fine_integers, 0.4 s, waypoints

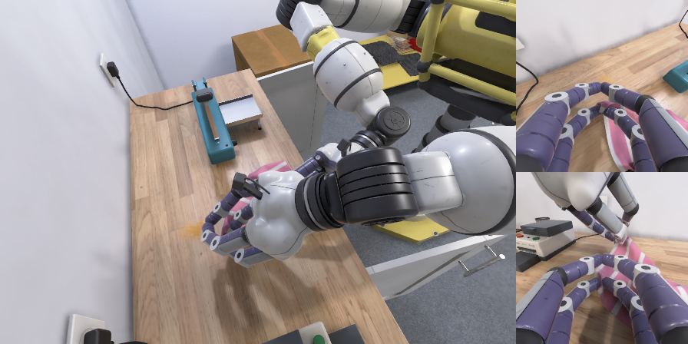R 940 -55 904, 97 -3 -24, -4 -100 0, 0, tips 29 -9 235, 29 10 235, -29 11 236, -29 -13 235. L 1090 -115 958, 45 -59 -67, -80 -60 0, 0, tips 29 7 235, 29 -12 235, -29 -11 235, -29 13 235. Camera 1152 144 1469, -34 -51 -79, -76 64 -8
94046,-5511,90417,24568,-452,19253,0,2948,-887,23482,2948,952,23533,-2948,1074,23577,-2948,-1302,23547,109023,-11530,95771,23071,-11467,10327,0,2945,664,23496,2948,-1174,23537,-2948,-1075,23490,-2948,1252,23516

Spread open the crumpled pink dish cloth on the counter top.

92217,-7708,94018,24919,-225,18873,23,2948,2050,21901,2948,-3425,21042,-2948,-3415,20993,-2948,3194,21047,107151,-9668,98638,22612,-11759,10405,24,2945,-2353,21830,2948,3115,21062,-2948,3220,21031,-2948,-3080,21064
